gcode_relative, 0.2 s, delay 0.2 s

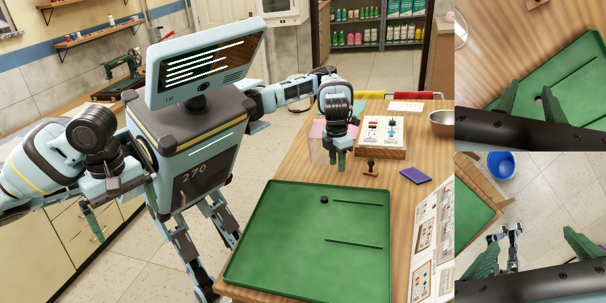R 380 -359 337, 0 0 -100, 0 -100 0, 110. L 373 353 104, 1 1 -100, 92 -38 0, 41. Base. Camera 972 -484 757, -73 49 -48, 62 77 -16

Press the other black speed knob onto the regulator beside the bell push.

T2 G91 G1 X2.5 Y-26.0 Z-16.0 A0.1 B-0.2 C-3.3 S40.5
